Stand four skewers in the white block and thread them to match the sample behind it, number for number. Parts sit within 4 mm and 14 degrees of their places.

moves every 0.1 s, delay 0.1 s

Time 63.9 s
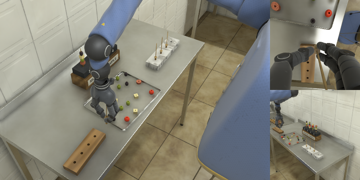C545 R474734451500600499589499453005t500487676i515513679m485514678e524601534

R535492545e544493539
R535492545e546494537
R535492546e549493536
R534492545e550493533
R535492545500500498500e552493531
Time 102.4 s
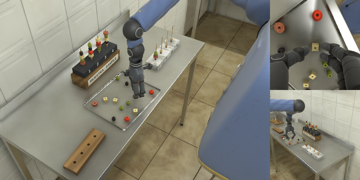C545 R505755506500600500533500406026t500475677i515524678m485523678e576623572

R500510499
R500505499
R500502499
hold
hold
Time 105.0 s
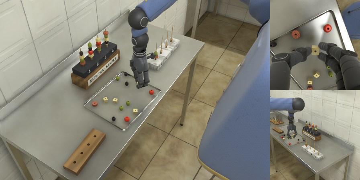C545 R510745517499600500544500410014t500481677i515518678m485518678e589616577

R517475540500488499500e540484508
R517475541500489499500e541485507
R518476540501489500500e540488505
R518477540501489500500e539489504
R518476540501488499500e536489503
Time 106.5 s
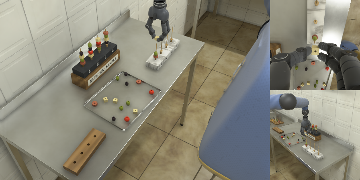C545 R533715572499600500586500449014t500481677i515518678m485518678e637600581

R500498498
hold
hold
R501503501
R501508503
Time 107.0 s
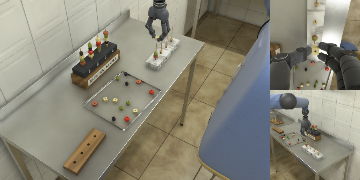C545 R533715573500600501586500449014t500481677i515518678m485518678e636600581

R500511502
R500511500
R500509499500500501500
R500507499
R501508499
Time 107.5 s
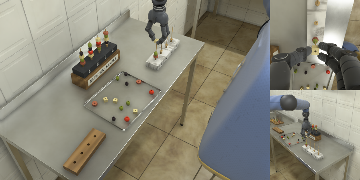C545 R533721574500600500586500449014t500481677i515518678m485518678e635602581

R501510498
R500513498e497505501
R499515498e495505501
R500516499
R500517499
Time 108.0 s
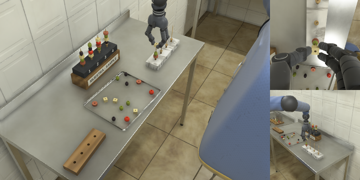C545 R533729574500600500586500449014t500481677i515518678m485518678e634604582

R501516499
R501515498
R500511498
R500505499t500503499i500496499m500497499
Rt500501500i500499500m500499500
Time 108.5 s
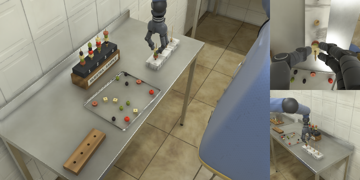C545 R533737574500600500586500449014t500481677i515518678m485518678e632608582

R501499498t500499500i500501500m500501500
Rt500498500i500502500m500502500
Rt500497500i500504500m500504500
Rt500496500i500505500m500505500
Rt500496500
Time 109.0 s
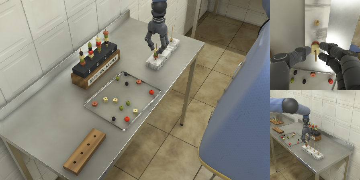C545 R533737574500600500586500449020t500478677i515521679m485521678e632609582

Rm500502500
Ri500501499
hold
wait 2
R500486498
R500473498
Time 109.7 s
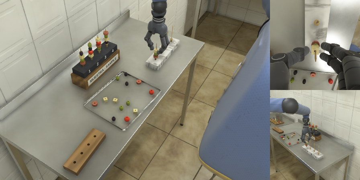C545 R533737574500600500586500449027t500475677i515524678m485524678e632609582

R498463493e502484498
R496462486t500502499i500498500m500498499
R493479471t500504499m500497499
R489502459500499499500t500502500m500498500
R482518455500498499500t500503499m500498500
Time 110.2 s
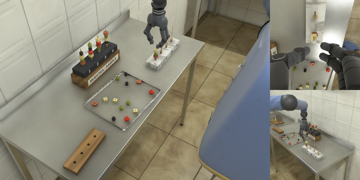C545 R531723566499600501586501449023t500477676i515522678m485522678e633602581

R476521458t500499500m500500501e460508500
R472521462499498500500e459509499
R469521465500498500500e457510498
R467521468500498500500e455513496
R464520469500498501500m500500499e452512493
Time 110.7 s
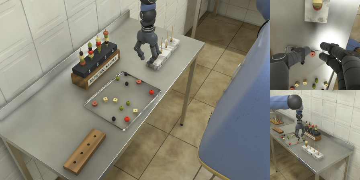C545 R517735546500600501588500452023t500477676i515522678m485522679e612606581

R463521471500498501500
R463521472500498501500
R466519475500498501500
R470515478500498501500
R478510483500498501500
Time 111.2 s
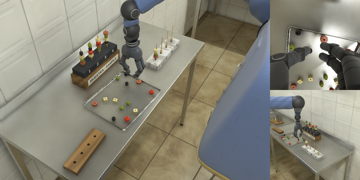C545 R498747532500600500590500455023t500477676i515522678m485522678e587613576

R486507488
R493503494
Re496500498
hold
hold
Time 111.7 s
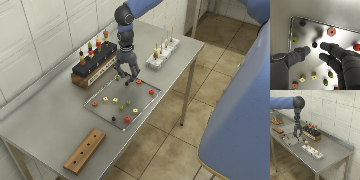C545 R493750528500600500590500457023t500477676i515522678m485522678e579616573

R499506499
R497513500
R498517500
R499516500
R500513499
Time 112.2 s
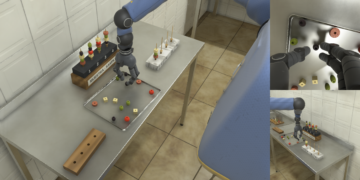C545 R492755529500600500590500457023t500477676i515522678m485522678e577619573

R500510498e498506499
R501506498
hold
hold
Rt500504500i500497500m500497500
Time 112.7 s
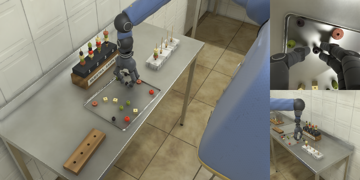C545 R492760529500600500590500457023t500477676i515522678m485522678e576621572

R500499499i500496500m500496500
R500499499t500504500i500496500
Rt500504500i500496500m500496500
Rt500504500i500496500m500496500
Rt500504500i500496500m500496500
Rt500504500i500496500m500496500
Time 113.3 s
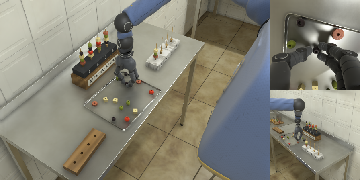C545 R492760529500600500590500457011t500483676i515517678m485516678e576621572

Rt500504500i500496500m500496500
Rt500501500i500499500m500501500
Rt500503499i500498499m500498499
Rt500504498
Ri500497499m500496499
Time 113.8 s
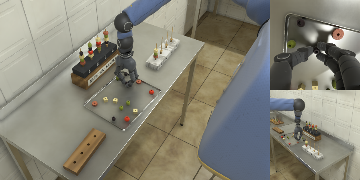C545 R492760529500600500590500457007t500485677i515514678m485515678e576621572

Rt500503499m500497499
R500497499
R500491499
R501483499
R506473503
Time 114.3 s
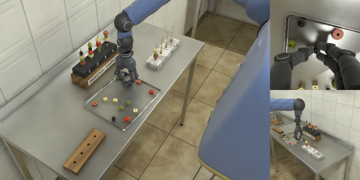C545 R492759529500600500590500457006t500485677i515514678m485514678e577621572

R511467508
R518464517500501500500
R525466524500502499500t500504498i500497499m500497499e534480510
R529468529500502499500e541480511
R531471530500502499500e541484509
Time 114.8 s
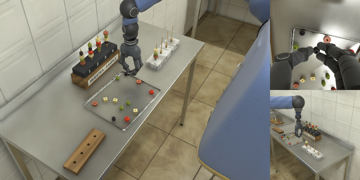C545 R499743536499600501590501455006t500485677i515514678m485514678e589611576

R532473532e543487508
R532474531500501499500e544489507
R532474532500502499500e546490506
R532474532e544492504
R532475531500502500500e544493502
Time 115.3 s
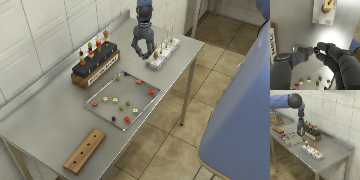C545 R515729554499600500588501453006t500486676i515514678m485514678e613604581

R532476531e540493500
R529478528500502499500
R524480523
R517485516
R511490510501501499500
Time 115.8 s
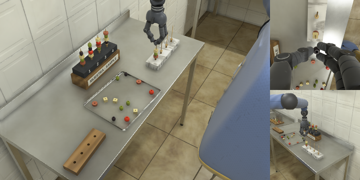C545 R531718570499600500587500450006t500486676i515514678m485514678e634600581

R506495504
hold
hold
hold
hold
R498503501
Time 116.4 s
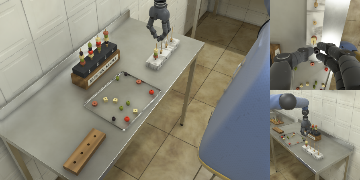C545 R534715573500600500586500450006t500486676i515514678m485514678e637600581

R495508503
R496511503
R498511501
R500509499
R501507498
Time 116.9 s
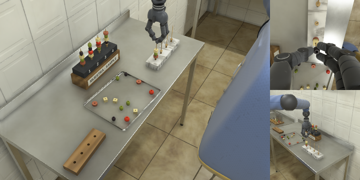C545 R532721574500600500586500450006t500486676i515514678m485514678e635602581

R501508498
R500510498e499503501
R499512499
R499513499
R500515499
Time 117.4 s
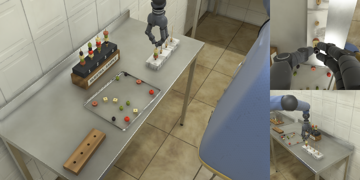C545 R532727574501600500586500450006t500486676i515514678m485514678e633603582

R500514499
R500510498
R500505498t500502499
Rt500501500i500499500m500499500
R500499498t500499500i500501500m500501500
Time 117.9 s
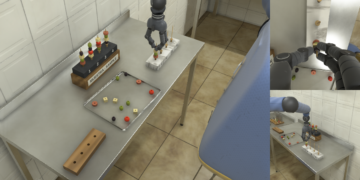C545 R532733575500600500586500450006t500485676i515514678m485514678e632606582

Rt500498500i500503500m500503500
Rt500497500i500504500m500504500
Rt500496500i500505500m500505500
Rt500492500i500507500m500507500
hold
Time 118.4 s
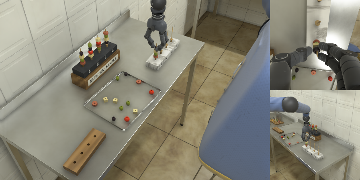C545 R532733574500600500586500450015t500481677i515519678m485519678e632607582

hold
Rt500498500
hold
hold
R500486498
R500475496500501500500
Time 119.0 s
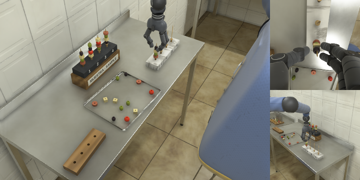C545 R532733574500600500586500450025t500475676i515523678m485523678e632607582

R495472484500505500500e499489499
R489480470500510500500e488491499
R484493458500515500500e479497500
R481504453500518500500
R480512451500519499500
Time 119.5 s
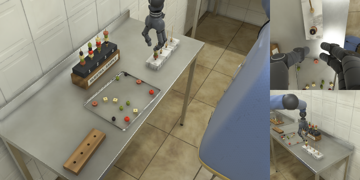C545 R527724561499600501577501436026t500475676i515523678m485523678e628602581

R480515451499519500500
R478515453499519500500e463511498
R476515454500520500500e460510497
R472514455500520500500e454512494
R470515456500519500500e456514494
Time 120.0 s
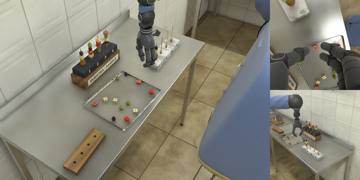C545 R515732537500600501549501413026t500475676i515523678m485523678e607607580

R468514458500519501500e455513491
R468516459500520501500
R467516461500520500500
R465514461500519500500
R464514461500519501500e454517482
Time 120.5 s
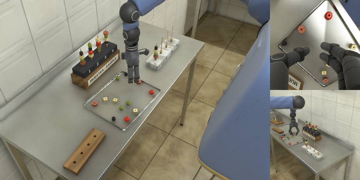C545 R498741516501600501515500401026t500475676i515523678m485523678e581614574

R465514463500519501500e457515481
R467513467500520501500
R472511472500519501500
R479508479500516501500
R486504486500512501500
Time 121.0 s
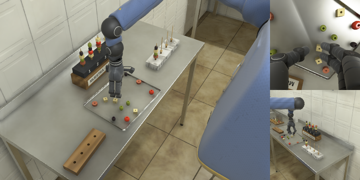C545 R481748499501600500481500402026t500475676i515523678m485523678e559622564

R493501492500507501500
hold
hold
hold
R501506499
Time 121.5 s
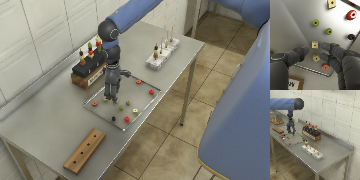C545 R479749497500600500472500404026t500475676i515523678m485523678e555625561

R501514499
R501518499
R501517499
R501514499e498508498
R500510499
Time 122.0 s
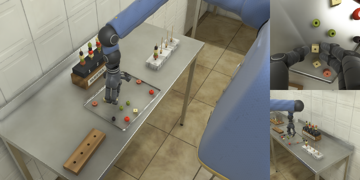C545 R479756497500600500472500404026t500475676i515523678m485523678e555630561

R500505498
R501502498
hold
Rt500504500i500496500m500496500
Rt500505500i500495500m500495500
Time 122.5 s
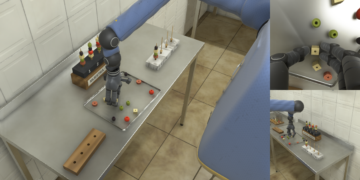C545 R479760497500600500472500404025t500475676i515523678m485523678e554631560

Ri500495500
Rt500505500i500495500m500495500
Rt500501500i500495500m500495500
Ri500499500m500499500
Rt500504498i500497498m500498498
Rt500506497m500498498
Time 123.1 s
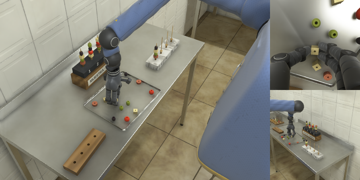C545 R479760497500600500472500404016t500479677i515518679m485518679e554631560

Rt500507498i500496499m500496499
Ri500496499
Rt500505499m500496499
hold
hold
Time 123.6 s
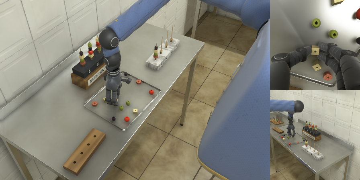C545 R479760497500600500472500404014t500481676i515518678m485518678e554631560

R500491499
R501483500
R506475507500496500500
R513473516500492500500
R520471527500488500500
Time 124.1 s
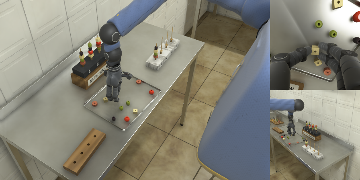C545 R480753499500600500476500403014t500481676i515518678m485518678e556627562

R524471533500486499500
R527472536500484499500e538475519
R527474537500484500500e541477517
R527475537500484500500e541479515
R528475537500484499500
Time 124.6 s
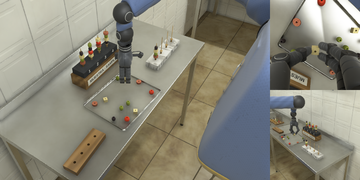C545 R493739518499600500503500400014t500481676i515518678m485518678e575615572

R527474538500484499500
R528478537500484499500
R528478538501484500500
R528478539501484500500e543485507
R529480540500484499500
